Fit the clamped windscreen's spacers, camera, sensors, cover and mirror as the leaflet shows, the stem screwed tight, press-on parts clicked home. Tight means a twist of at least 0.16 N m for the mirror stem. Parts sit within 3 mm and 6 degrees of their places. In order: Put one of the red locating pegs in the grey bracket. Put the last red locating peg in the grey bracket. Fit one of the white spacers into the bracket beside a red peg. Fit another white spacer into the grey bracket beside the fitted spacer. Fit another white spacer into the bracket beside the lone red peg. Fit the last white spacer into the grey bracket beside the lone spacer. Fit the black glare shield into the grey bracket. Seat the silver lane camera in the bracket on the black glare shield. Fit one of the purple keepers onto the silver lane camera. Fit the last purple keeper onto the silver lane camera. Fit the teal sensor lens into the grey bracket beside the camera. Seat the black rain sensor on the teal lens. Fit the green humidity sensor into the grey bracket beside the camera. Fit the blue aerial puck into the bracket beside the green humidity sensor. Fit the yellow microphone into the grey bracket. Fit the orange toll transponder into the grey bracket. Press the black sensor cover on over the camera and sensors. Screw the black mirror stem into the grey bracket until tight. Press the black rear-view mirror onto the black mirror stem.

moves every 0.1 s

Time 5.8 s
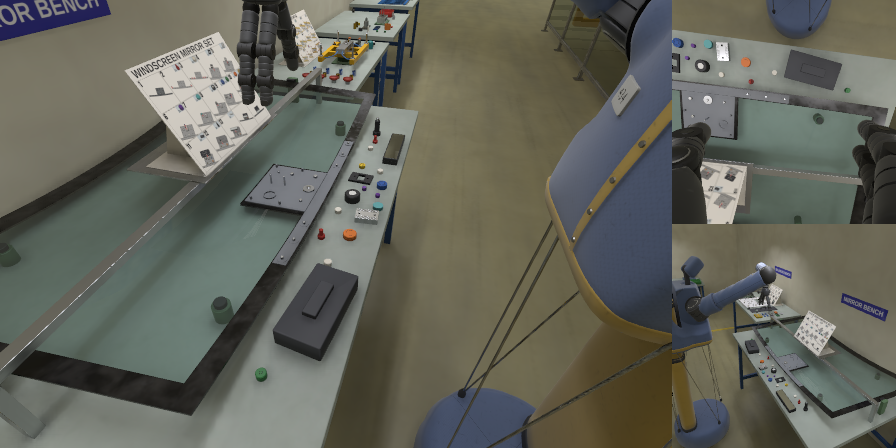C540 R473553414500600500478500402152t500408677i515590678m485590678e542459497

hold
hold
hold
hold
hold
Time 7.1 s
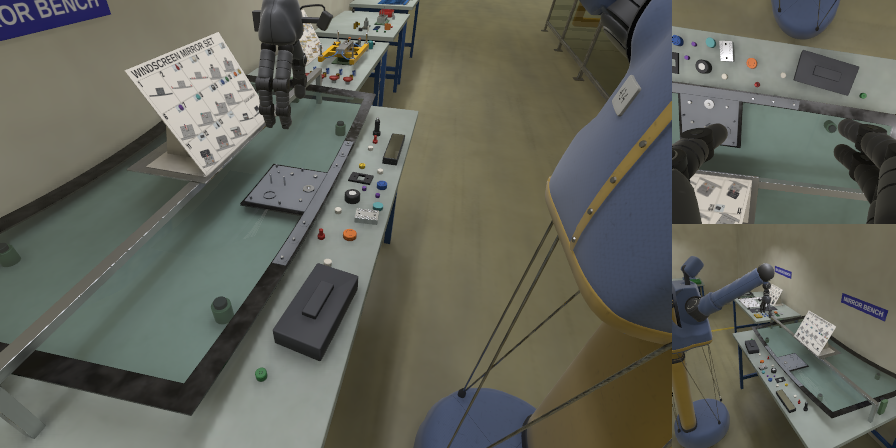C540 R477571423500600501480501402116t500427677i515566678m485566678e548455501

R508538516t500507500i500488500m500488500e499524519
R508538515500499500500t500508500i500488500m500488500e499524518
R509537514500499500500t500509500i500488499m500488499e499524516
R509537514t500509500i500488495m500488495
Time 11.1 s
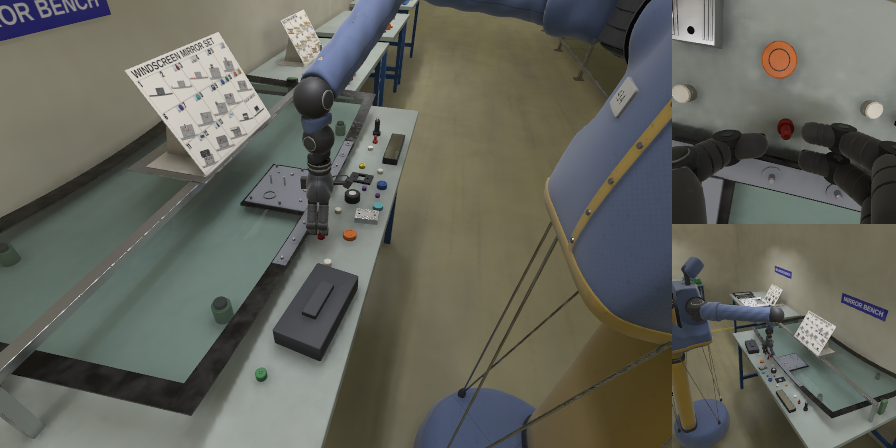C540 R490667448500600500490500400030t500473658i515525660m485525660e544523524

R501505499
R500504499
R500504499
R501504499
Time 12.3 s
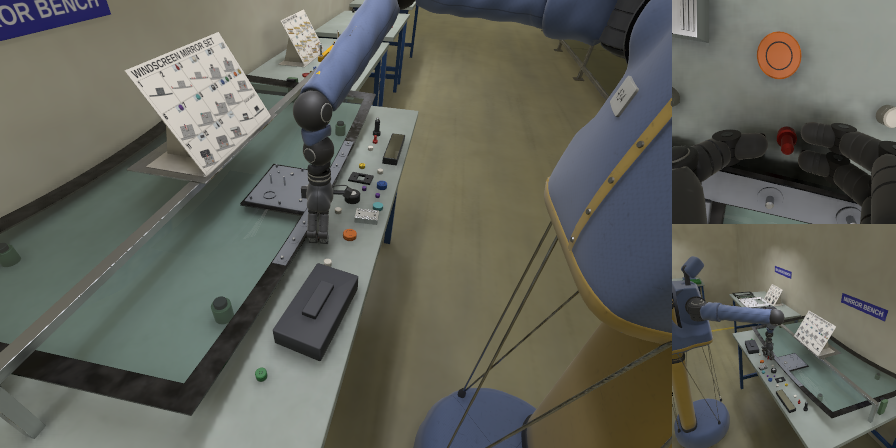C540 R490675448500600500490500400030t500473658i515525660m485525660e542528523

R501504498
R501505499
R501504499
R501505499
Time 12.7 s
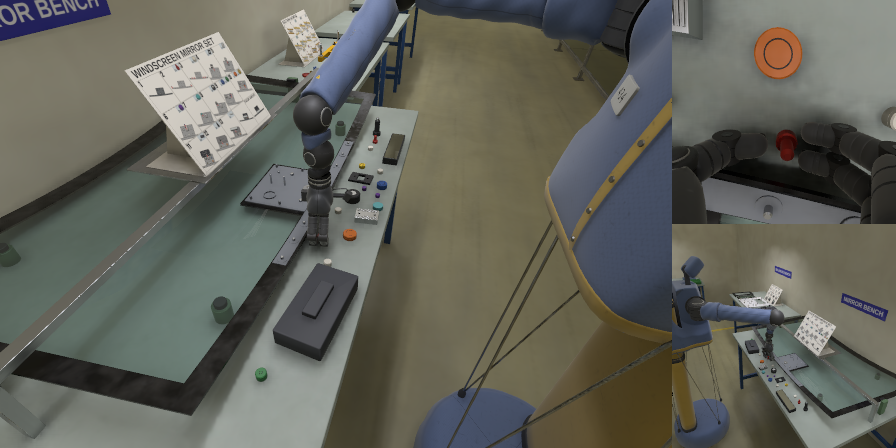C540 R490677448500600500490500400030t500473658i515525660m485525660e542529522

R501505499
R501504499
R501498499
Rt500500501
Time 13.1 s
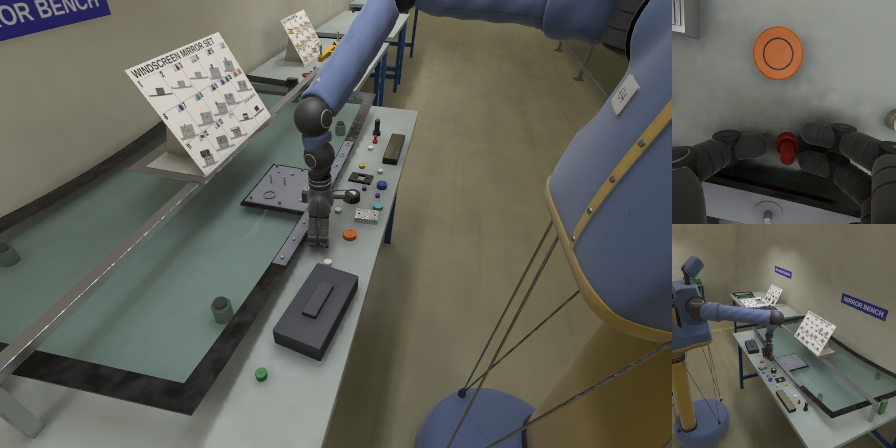C540 R490678448500600500490500400030t500473658i515525660m485525660e542530522

R500499499
hold
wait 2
R500496498
R500494498
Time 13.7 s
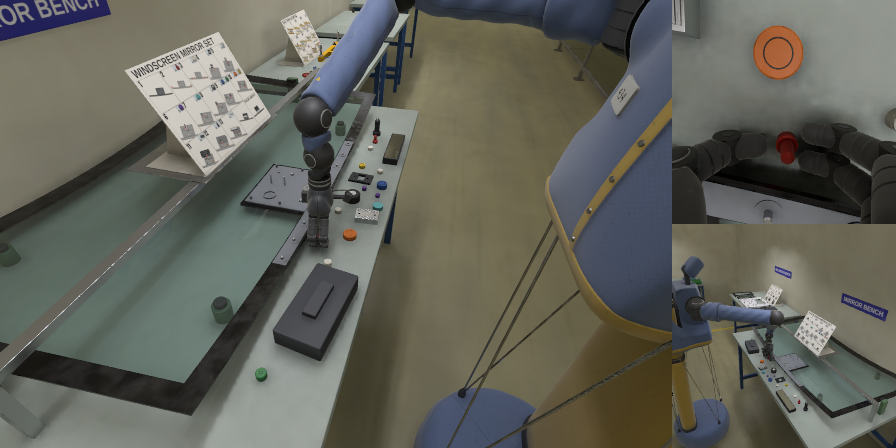C540 R490678448500600500490500400030t500473659i515525660m485525660e542530522

hold
hold
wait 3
R501498500
hold
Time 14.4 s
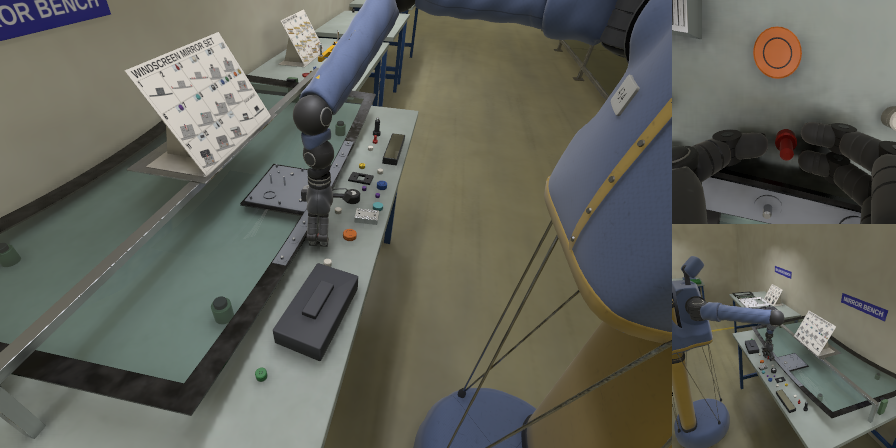C540 R490677448500600500490500400030t500473659i515525660m485525660e542530522

hold
R501499499
hold
Rt500504499i500496500m500496500
Rt500505499i500495500m500495500
Rt500505500
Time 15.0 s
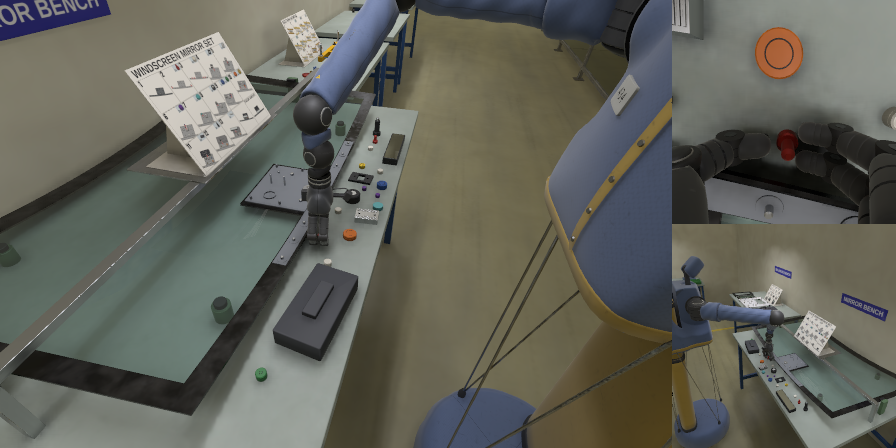C540 R490677448500600500490500400023t500477658i515522660m485522660e542530522

Ri500495500m500495500
Rt500502500i500495500m500495500
Rt500503500i500495500m500495500
Rt500503500i500495500m500495500
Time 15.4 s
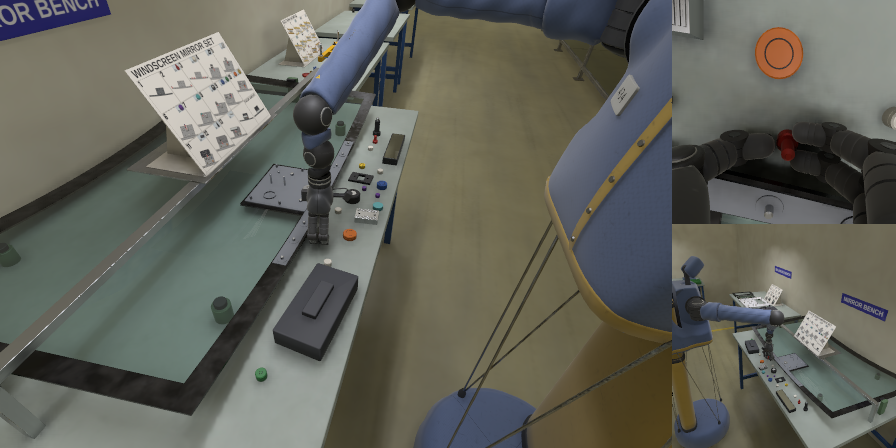C540 R490677448500600500490500400014t500480659i515516660m485516660e542530522

Rt500504500i500495500m500495500
Rt500504500i500495500m500495500
Rt500499500i500499500m500500501
Rt500501499i500499499m500499499
Rt500503498i500498498m500498498
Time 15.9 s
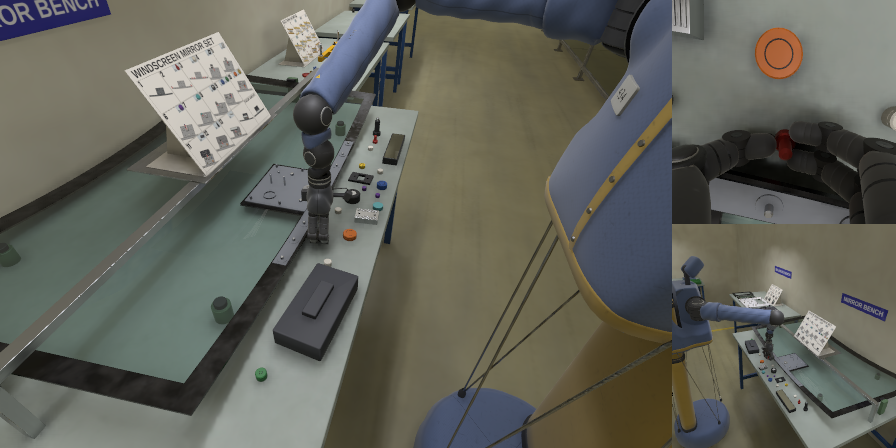C540 R490677448500600500490500400010t500481659i515514660m485514660e542530522

hold
Rt500504499i500496499m500497499
hold
Rt500502499i500497499m500498499
hold
R501497499
R501488499t500503499
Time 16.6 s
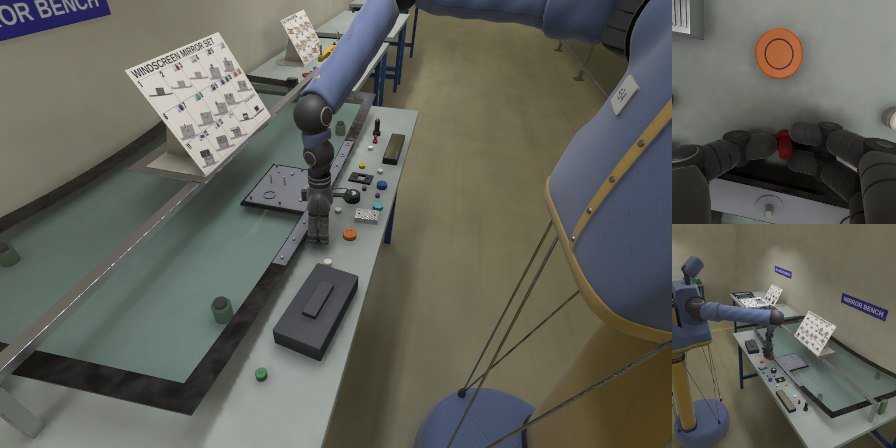C540 R490676448500600500490500400009t500482659i515514661m485513660e542530523

R500477497501500500500
R496468491
R490465483i500497498e491479492
R481471471m500497499e478484479
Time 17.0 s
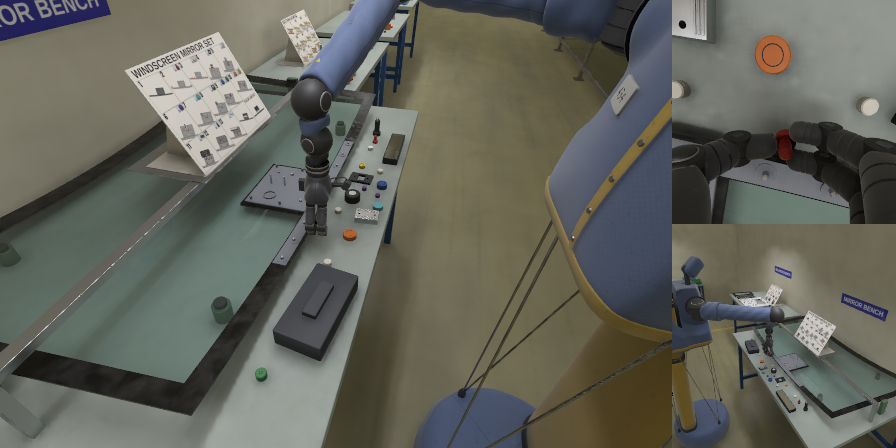C540 R488665445500600500490500400009t500482659i515514661m485514660e541523522

R473479460i500496498e470491472
R471487455500501499500e466498466
R469491454e465499462
R471496454
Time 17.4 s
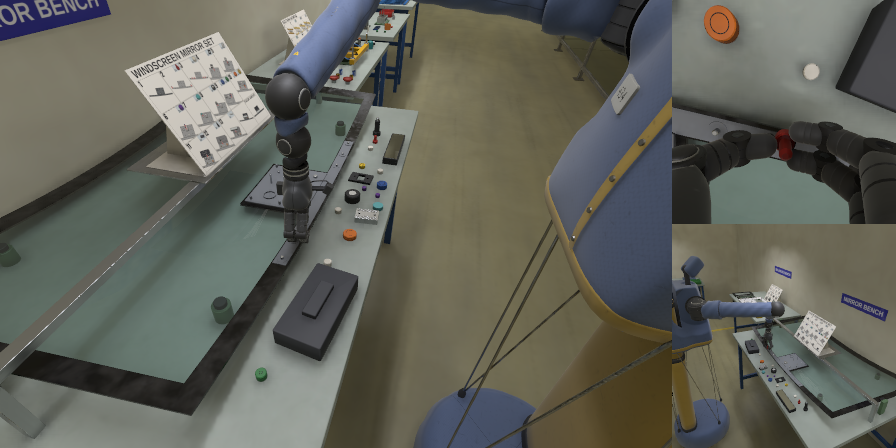C540 R476659428501600500489500401009t500482659i515514661m485513660e527520507

R474497458
R481502469
R488506481
R495505491
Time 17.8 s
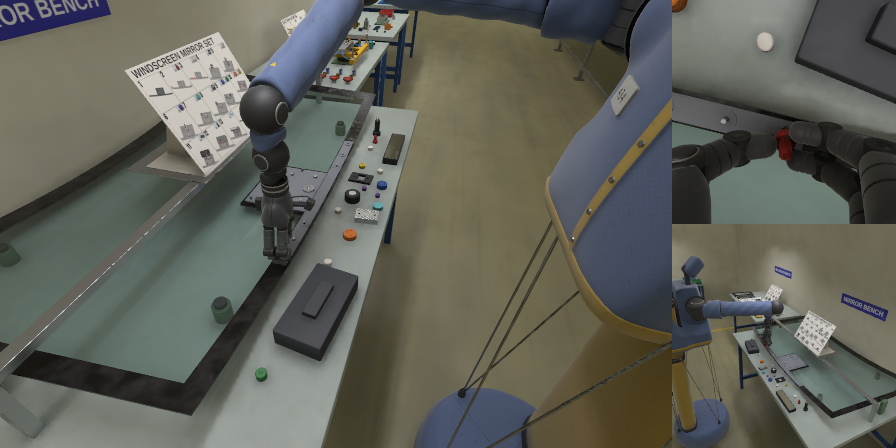C540 R467660415501600500489500401009t500482659i515514661m485513660e518523496

hold
hold
hold
R500499499
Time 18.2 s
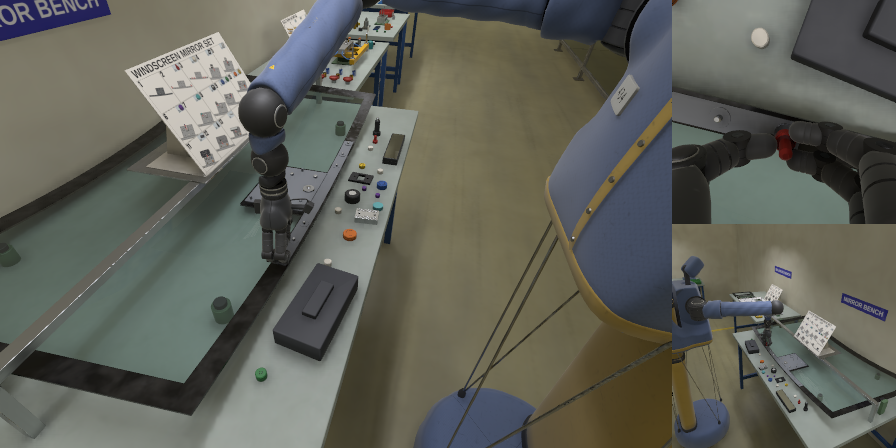C540 R467661414501600500489500401009t500482659i515514661m485513660e517523495

R500500499
R500502499
R500504499
R501504499
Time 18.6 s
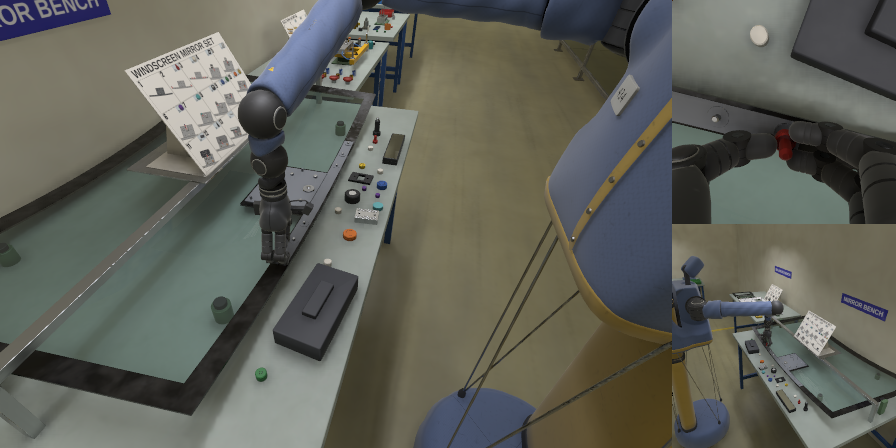C540 R466662414501600500489500401009t500482659i515514661m485513660e517524495

R501504499
R501505499
R501506499
R501507500e499504499
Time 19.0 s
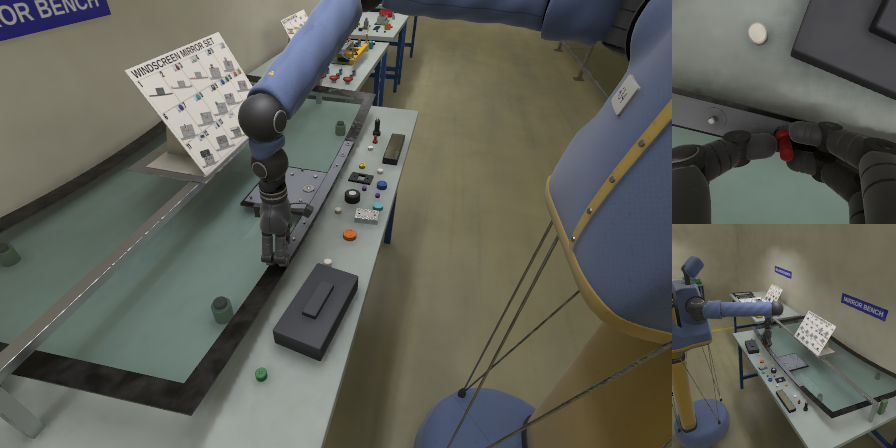C540 R466664414500600500489500401009t500482658i515514660m485513660e517525495

R501508500
R501508500
R501506499
hold
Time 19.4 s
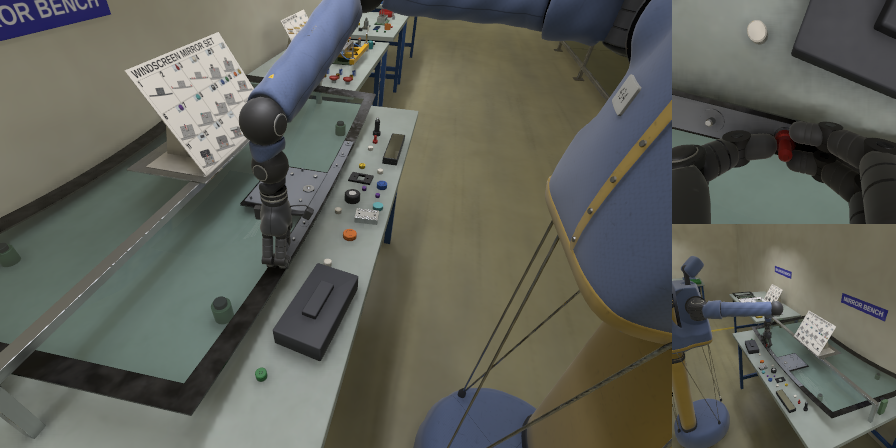C540 R466665414500600500489500401009t500482658i515514660m485513659e517526494

R501499499
hold
hold
hold
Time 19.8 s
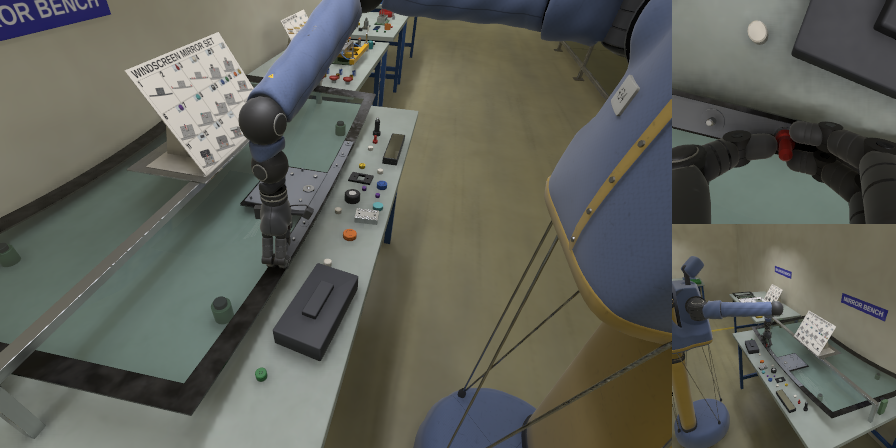C540 R466665414500600500489500401009t500482658i515514661m485513660e517526494

Ri500495497
hold
R501499499
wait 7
R501499499t500502500i500496497m500498499
Rt500501500i500498499m500499500
Rt500499500i500501500m500501500
Rt500498500i500502500m500502500
Rt500496500i500504500m500504500
Rt500495500i500505500m500505500
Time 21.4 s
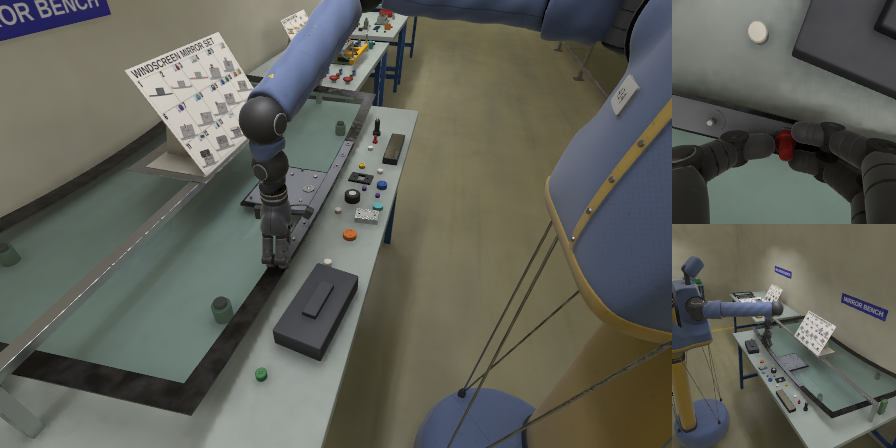C540 R466665414501600500489500401015t500479658i515517661m485516660e517526494

Rt500492500i500510500m500512500
Rt500495500m500509500
hold
hold
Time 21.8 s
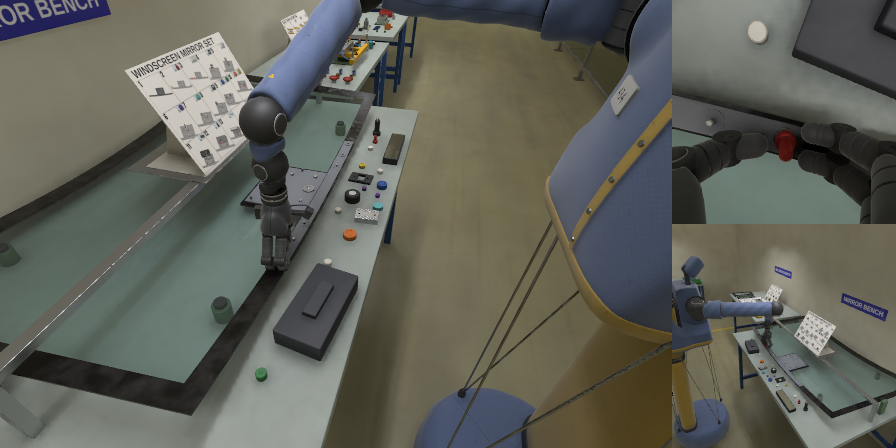C540 R466665414500600500489500401030t500473658i515526661m485526660e517526494

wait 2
R501497499
R501489499
R501480499i500499499
R504472504501499501500
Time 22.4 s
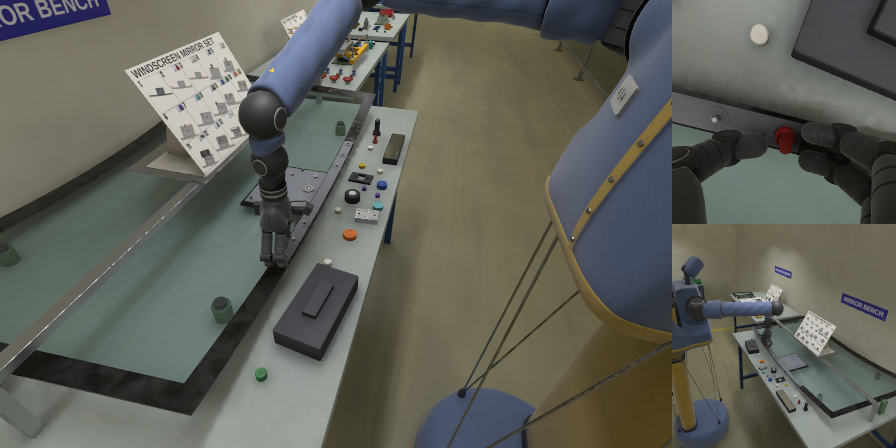C540 R466661414500600500489500401030t500473658i515526660m485526660e517523495

R507470513501498500500
R512475526500498500500e520482525
R517486540500498500500e526488531
R520495548500497500500e532494537
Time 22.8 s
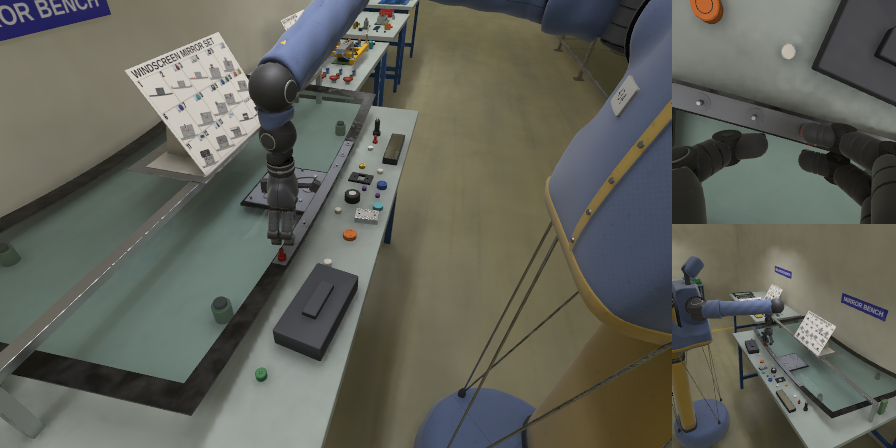C540 R471652425499600500492500400030t500473658i515525660m485526660e525516505

R521500549500497499500e532499535
R520502549500497499500e534500535
R520502548500497500500e535501533
R521503548501497500500e536501532
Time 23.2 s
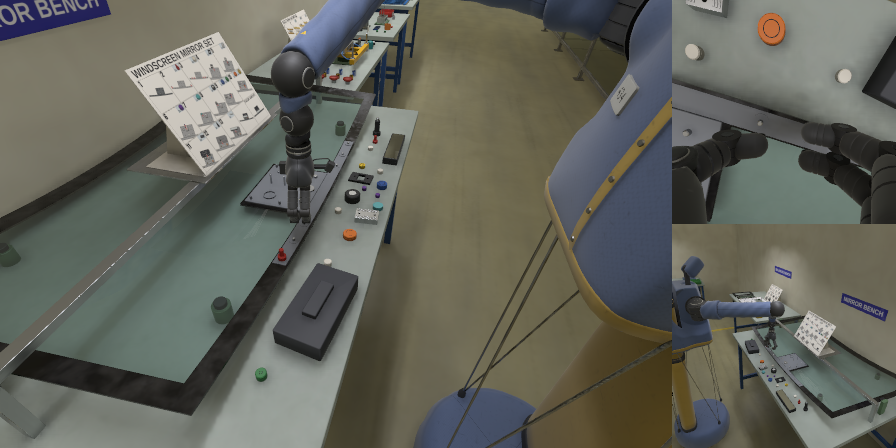C540 R479653446500600500497500400030t500473658i515525660m485526660e540515520

R522503548501497500500e536502529
R521503548500497500500e539502530
R520502549500497500500e539502528
R521502550501497500500e541503527
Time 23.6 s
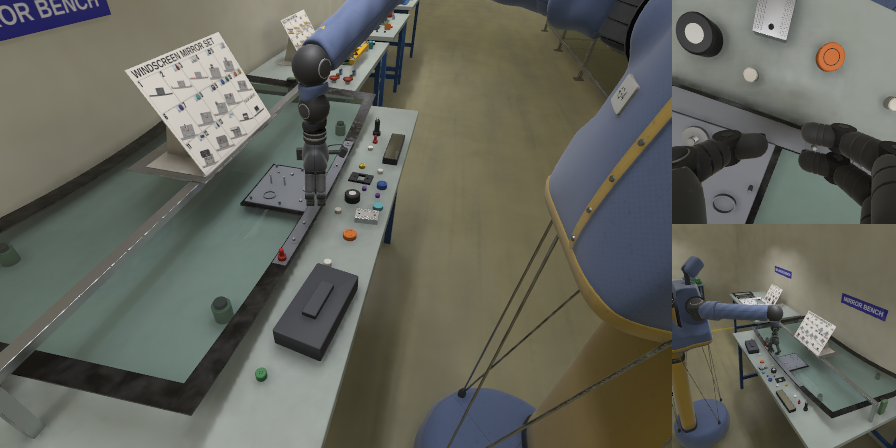C540 R488654467500600500501500400030t500473658i515525660m485526660e557515533

R521503549501497500500e544516527
R520502549500497500500e546518526
R520502549500497500500
R521503548501497500500
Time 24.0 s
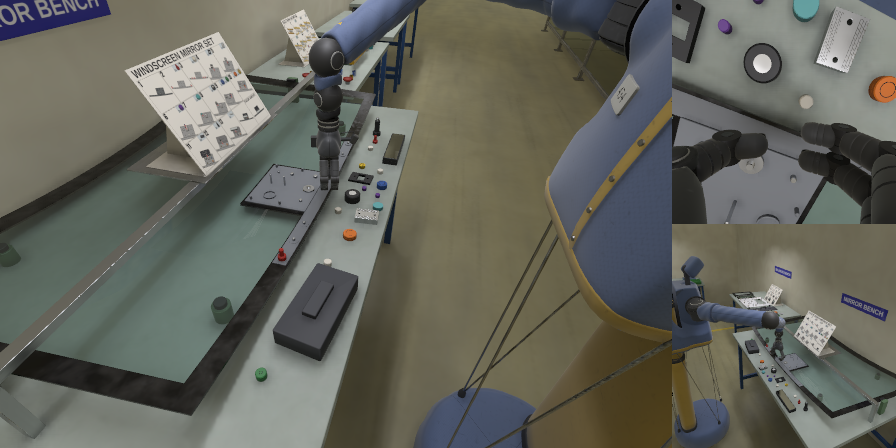C540 R496656489500600500506500400030t500473658i515525660m485526660e576519543

R521502547501497500500
R521502548501497500500e538503514
R521502548501497500500e538506513
R520502549501497500500e539515512
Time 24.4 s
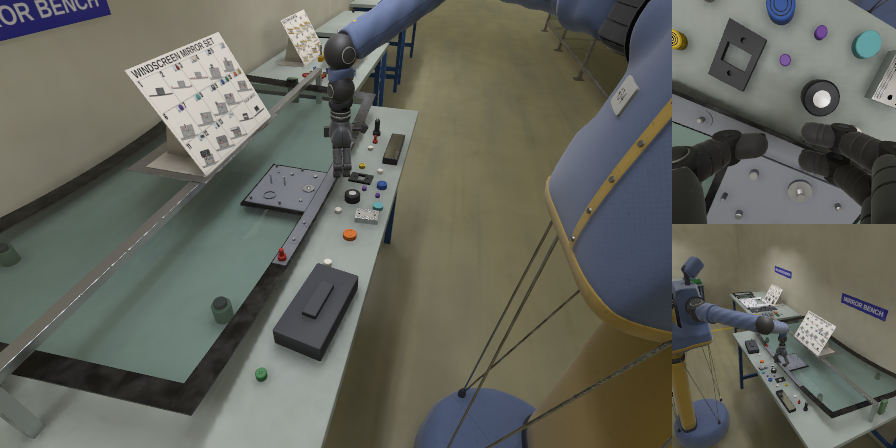C540 R505657509500600500511500401030t500473658i515525660m485526660e593521550

R521502550500498500500e540514511
R521503549500498500500e534507508
R520501549501497500500
R520502548501497500500
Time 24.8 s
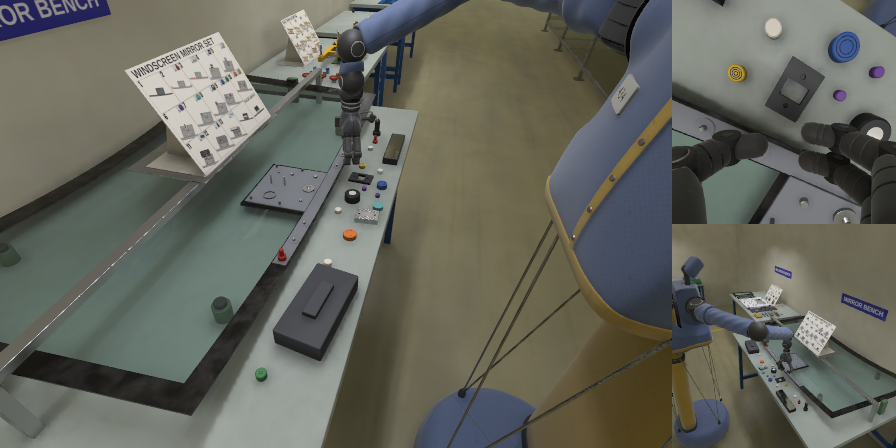C540 R513659531500600500515500401030t500473658i515525660m485526660e608524554

R521503548501497500500
R521502549501497500500
R521502549501497500500e522502503
R521502549501497500500e518500502
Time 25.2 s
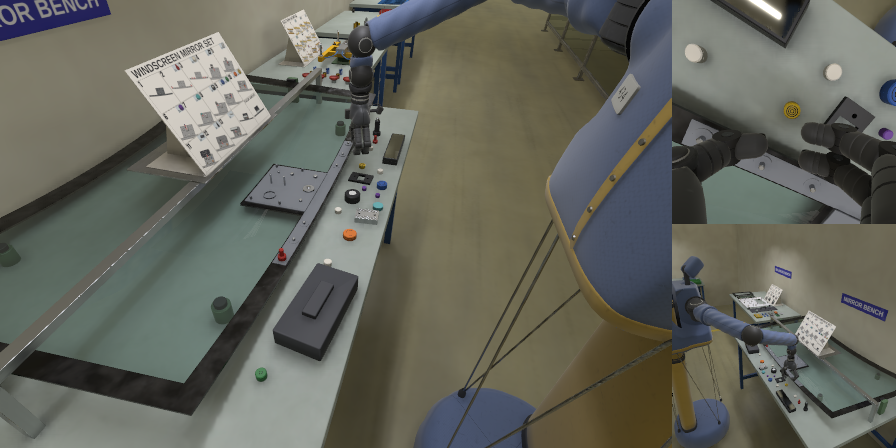C540 R522661552500600500519500402030t500473658i515525660m485526660e620526555

R521501549501497500500
R520502548501497501500
R521502548501497501500
R521503548501497500500
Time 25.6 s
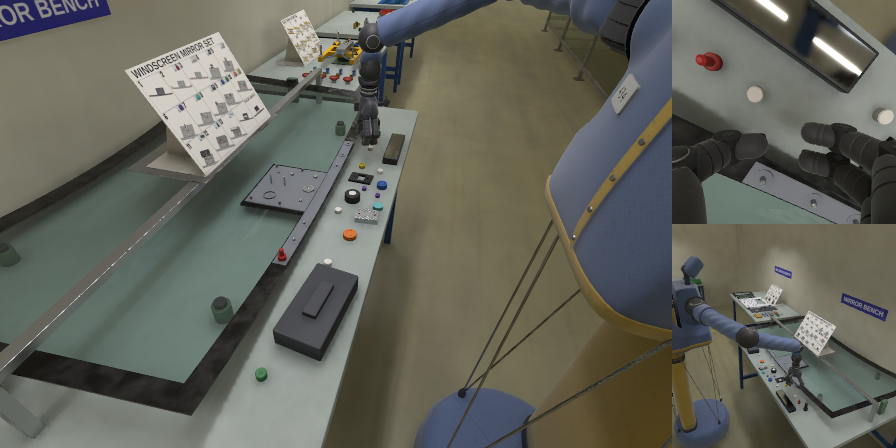C540 R531662573500600500524500403030t500473658i515525660m485526660e628527556

R520503548501498500500
R519505546501498500500
R518506543501497500500
R514507532
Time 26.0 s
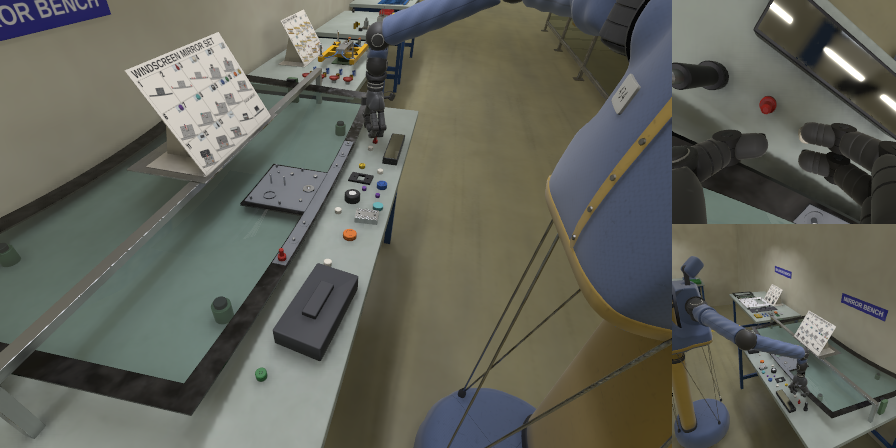C540 R539665593500600499528499404030t500473658i515525660m485526660e630529556

R509508520
R504505508
hold
R501498498501499500500
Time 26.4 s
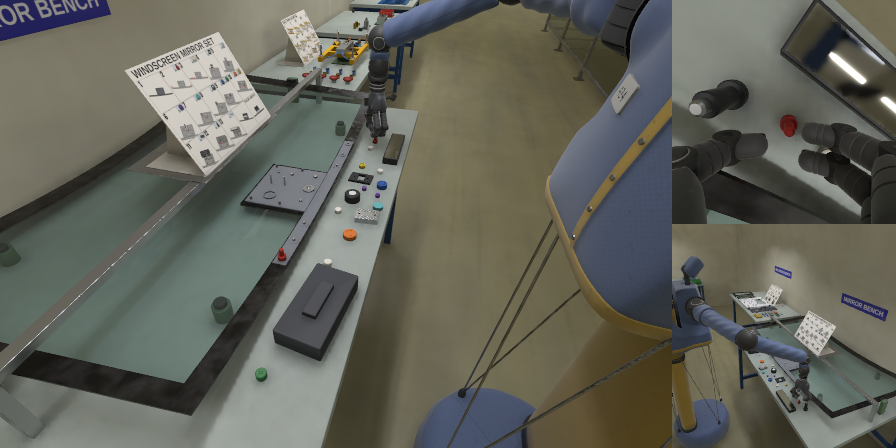C540 R541668599500600500528500404030t500473658i515525660m485526660e629530556

hold
hold
hold
R503500499
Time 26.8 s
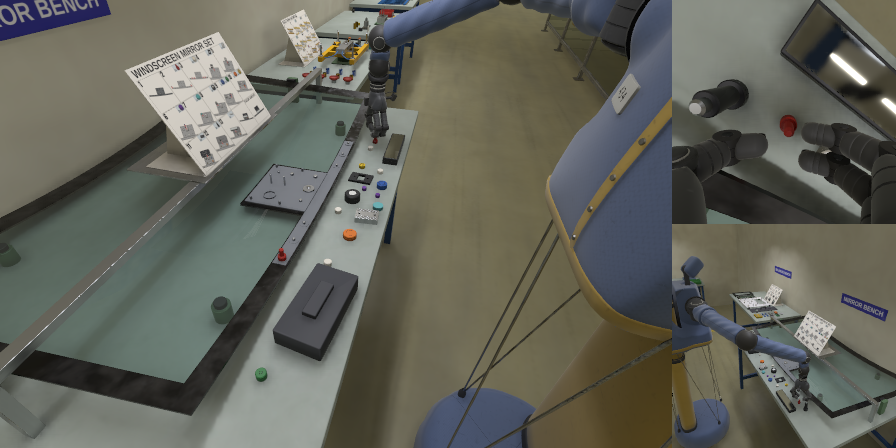C540 R541668599500600500529500404030t500473658i515525660m485526660e629530556

R504501498500501500500
R505502498
R505502498
R504503499
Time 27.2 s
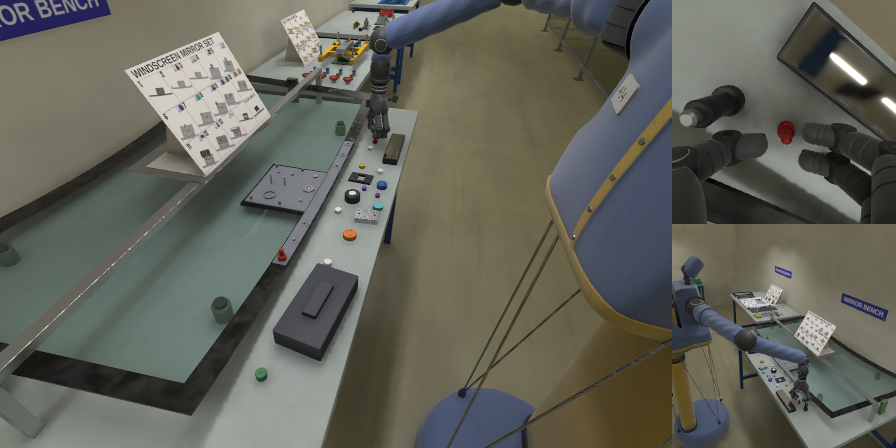C540 R543670598500600500528500404030t500473658i515525660m485526660e630530556

R501503499
R500503498
R500504498
R501504499
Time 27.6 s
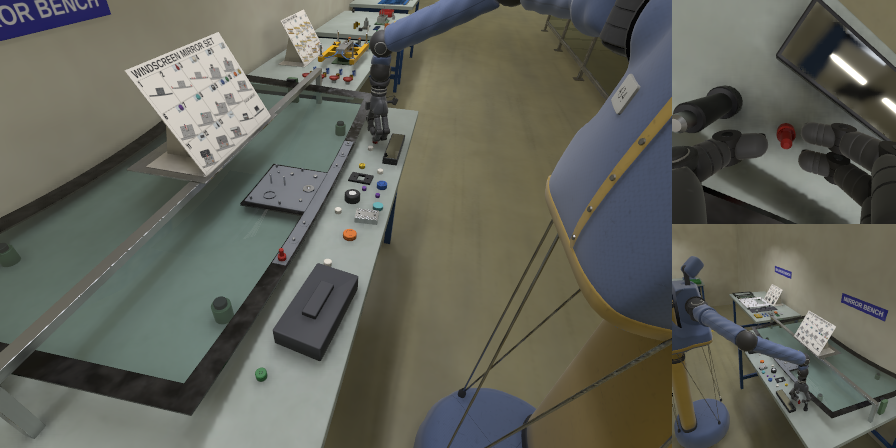C540 R543672598500600500528500404030t500473658i515525660m485526660e629531556

R501504499
R501504499
R501504498
R501503498
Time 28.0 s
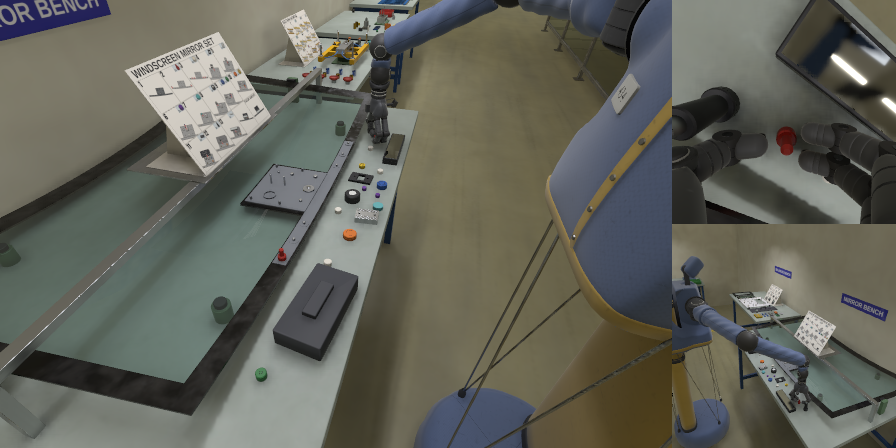C540 R543675598500600500528500404030t500473658i515525660m485526660e628532556

R501503499
R501504499
R501503499
hold
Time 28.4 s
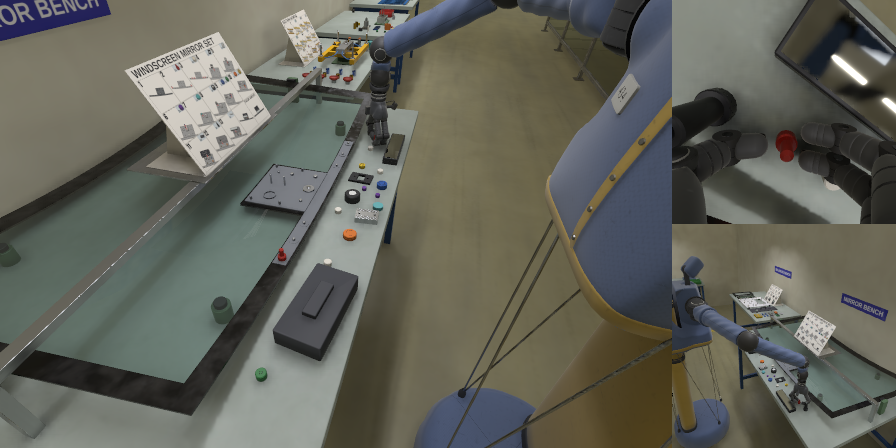C540 R543677598500600500528500404030t500473658i515525660m485526660e627532556

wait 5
R501497498
hold
hold
hold
Rt500505500i500495500m500495500
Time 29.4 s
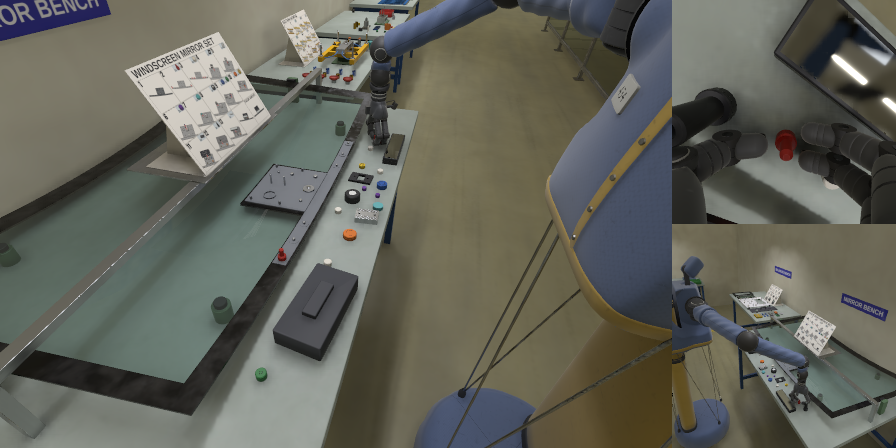C540 R543676598500600500528500404030t500473658i515525660m485526660e627532556

hold
Ri500495500m500495500
Rt500503500i500495500m500495500
Ri500495500m500495500
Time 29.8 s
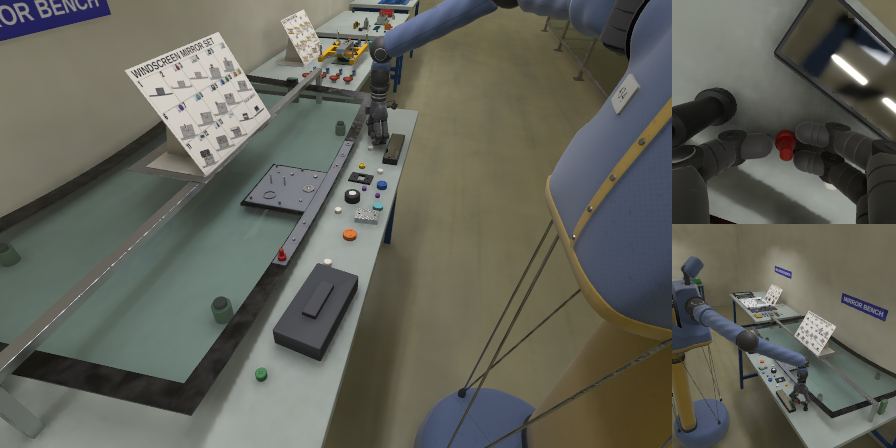C540 R543677598500600500528500404019t500478658i515520660m485520660e627532556

Rt500503500i500495500m500495500
Rt500503500i500495500m500495500
R500498499t500504500i500495500m500495500
Rt500504500i500495500m500495500
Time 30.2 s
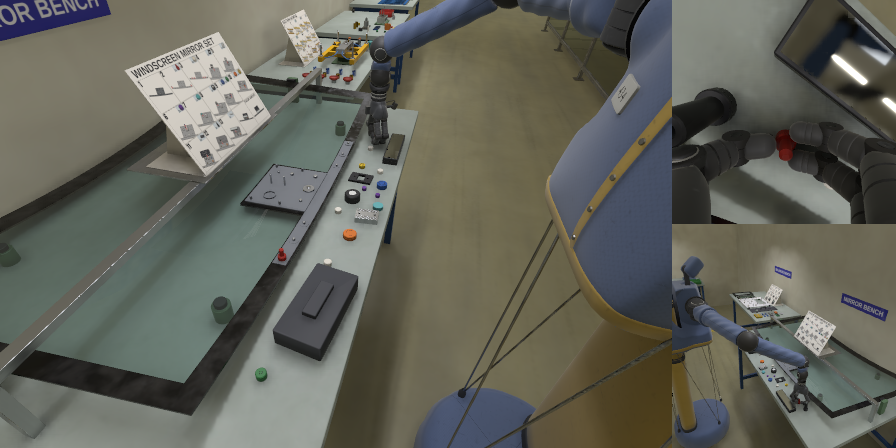C540 R543676598500600500528500404010t500481659i515514660m485514660e627532556

Rt500500499i500499500m500499500
Rt500502498i500498498m500499498
R501499499m500498498
hold
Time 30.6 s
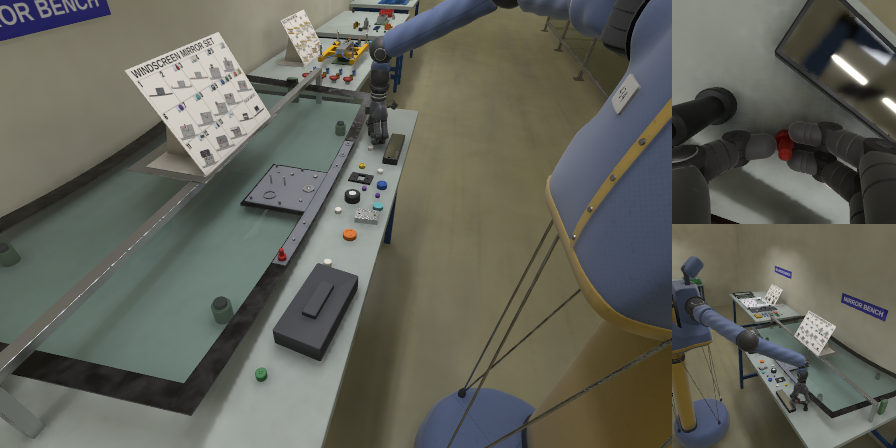C540 R543677598500600500528500404010t500481658i515514660m485514660e627532556

Rt500504499i500496499m500497499
Rt500503499i500497499
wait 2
R501488498
R499478497
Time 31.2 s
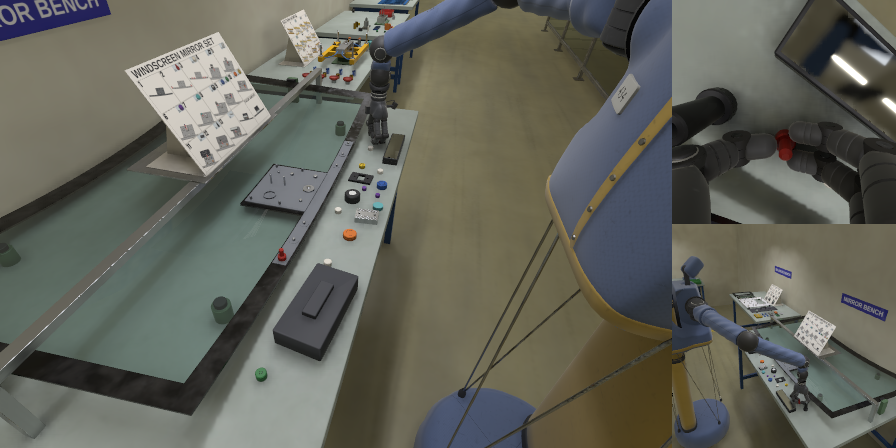C540 R543675598500600500528500404009t500482658i515514660m485514660e628532556

R493468491
R485465484
R475469476
R468477469499500499500i500496498
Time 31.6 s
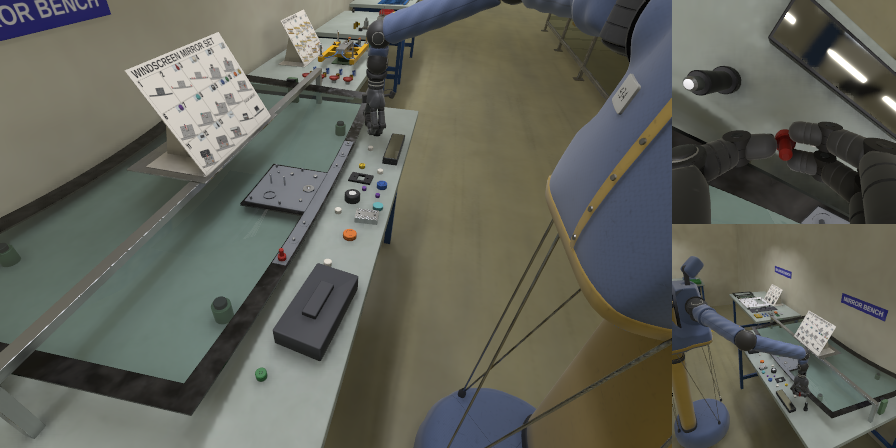C540 R537662593499600501528501404009t500482658i515514660m485513660e630529556

R464485465t500503499e468493499
R463490465
R463493465t500502499i500497498
R469497469
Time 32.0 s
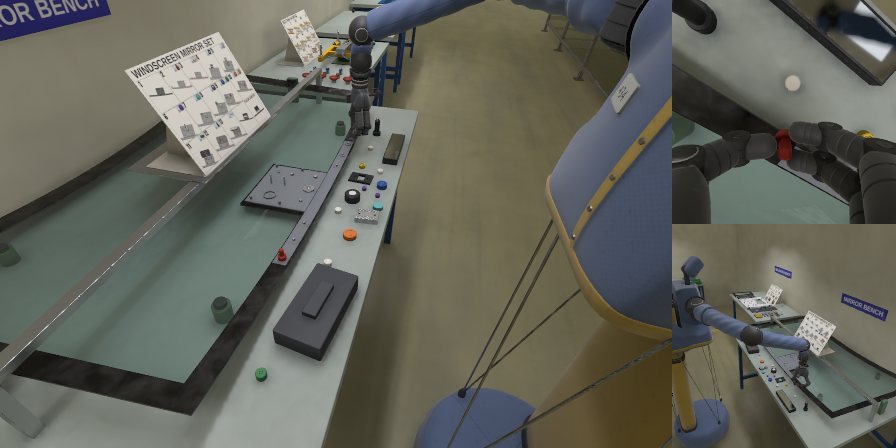C540 R521659579501600500528500404009t500481658i515514660m485513660e618527555

R477502477
R486506485m500498499
R495504493
R499500497
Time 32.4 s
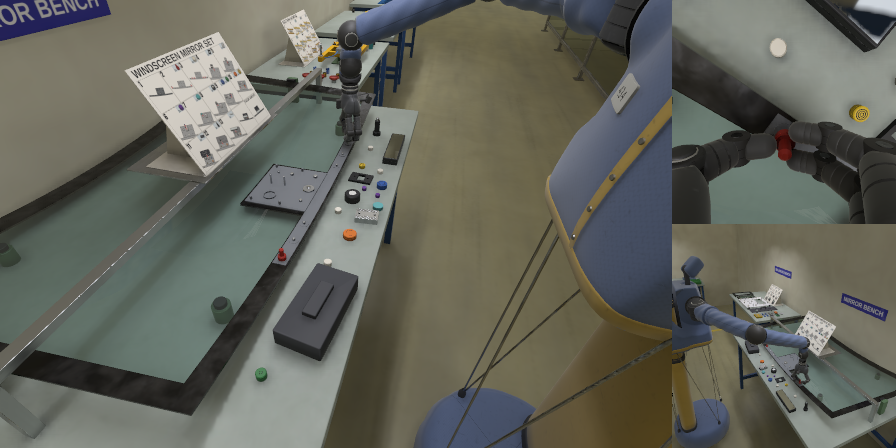C540 R514661572501600500528500404010t500481658i515514660m485513660e611528554

hold
hold
hold
R500499499
R500500500501501500500
